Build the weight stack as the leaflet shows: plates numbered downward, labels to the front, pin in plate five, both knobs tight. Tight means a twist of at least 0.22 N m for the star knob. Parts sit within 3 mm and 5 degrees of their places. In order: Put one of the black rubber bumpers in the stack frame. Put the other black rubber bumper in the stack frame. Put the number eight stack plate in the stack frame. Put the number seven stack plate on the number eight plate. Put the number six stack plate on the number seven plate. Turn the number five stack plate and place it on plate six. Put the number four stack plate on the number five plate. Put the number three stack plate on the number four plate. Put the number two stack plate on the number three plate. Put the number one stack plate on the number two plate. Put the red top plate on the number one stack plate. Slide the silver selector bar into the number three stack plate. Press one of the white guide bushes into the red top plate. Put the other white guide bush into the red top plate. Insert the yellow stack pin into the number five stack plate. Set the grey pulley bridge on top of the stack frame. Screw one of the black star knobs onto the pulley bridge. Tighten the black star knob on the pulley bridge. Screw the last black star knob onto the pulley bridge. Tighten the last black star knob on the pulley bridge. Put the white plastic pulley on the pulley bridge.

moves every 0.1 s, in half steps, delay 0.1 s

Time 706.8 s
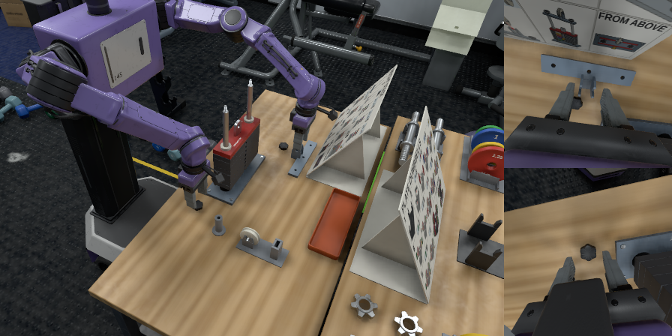C544 R471710436499600501543499590050e410602414 L553704498500600499456499410046e495626555

L500518500
L498526501
L500534500
L500538500502498499500
L500540500
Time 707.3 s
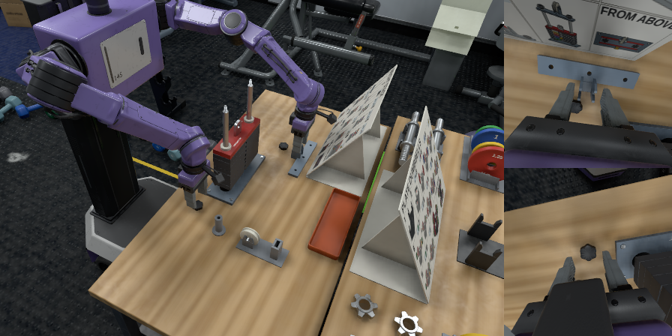C544 R471710436499600501543500590050e410602414 L553708498500600500456499410046e494629554

L501534502
L501526502
L500516500
L500510500
L500504500500500500500
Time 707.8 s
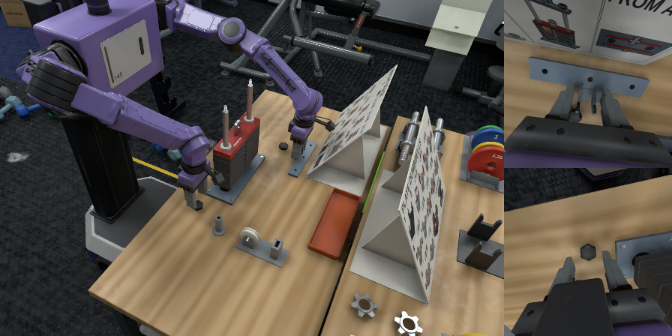C544 R471710436499600501543500590050e410602414 L553716498500600500456500410046e493634551

hold
hold
L500498500500500500460
L500498500500500500460
L500498500500500500465
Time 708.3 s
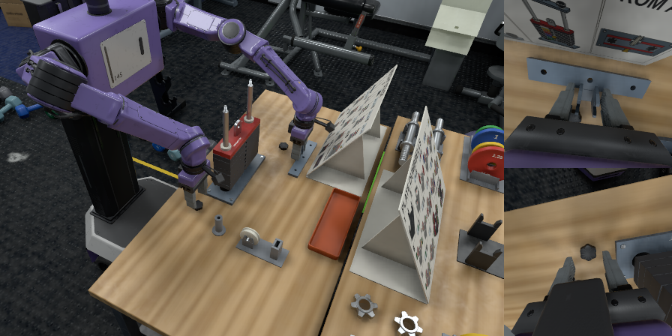C544 R471710436499600501543500590050e410602414 L553716498500600501456500410034e493635551

hold
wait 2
L500498500500500500515
L500498500500500500508
L500500500
hold
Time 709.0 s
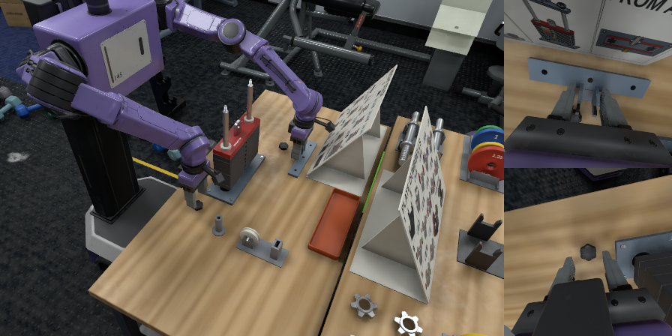C544 R471710436499600501543499590050e410602414 L553716498500600501456500410042e493634551

hold
hold
L500496500
L500490500
L500486500
L500484500
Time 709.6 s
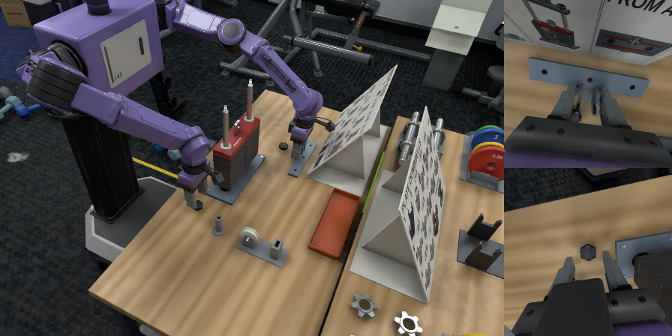C544 R471710436499600501543499590050e410602414 L553715498500600501456500410042e493634551

L498488501
hold
hold
L499498498
hold
hold
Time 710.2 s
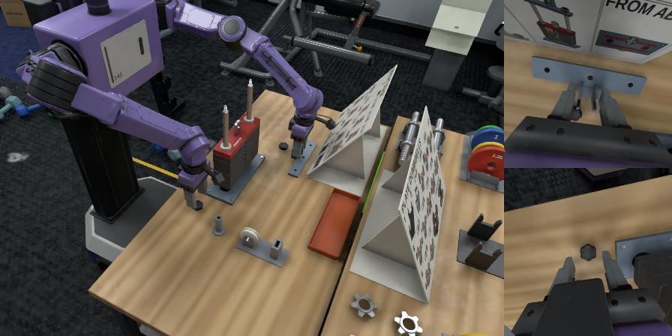C544 R471710436499600501543500590050e410602414 L553713498500600501456500410042e493632552

L500500500
L500500500500500500460
L500500500500500500460
L500500500500500500470
hold
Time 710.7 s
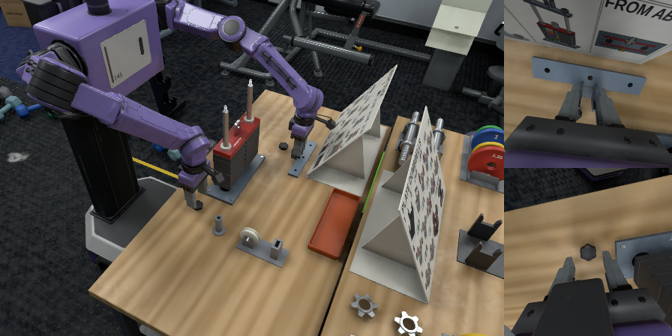C544 R471710436499600501543500590050e410602414 L553713498500600500456500410030e493632552

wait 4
L498496501
L498490501
L497476502
L497462502500500500500
L495448503497496499500e510464526
Re500500500 L493440504497492499500
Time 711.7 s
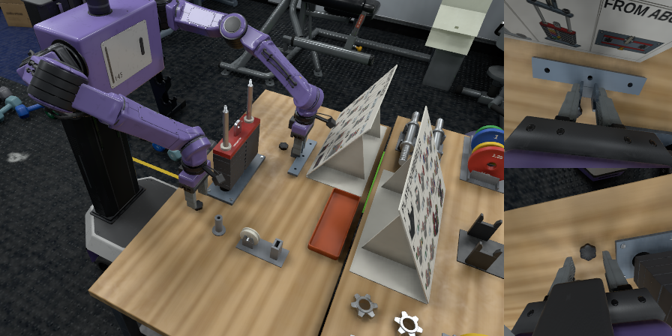C544 R471710436499600501543500590050e410602414 L553711498499600501456501410030e494630553

L494440506499482498500e508460526
Re505492501 L497438506499474498500
L497448506500468500500
L500444507500464500500
L498448508500460500500
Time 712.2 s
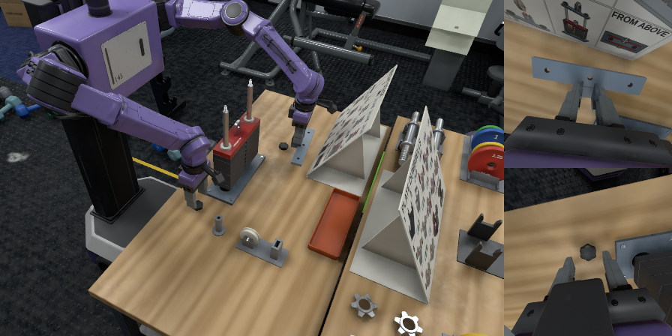C544 R471710436499600501543500590050e410601414 L552698500500600500472500404030e495619559

L495448507499458498500
L495448507499458498500e498468517
L495446507500460500500
L496446509500460500500
L498446508500460500500
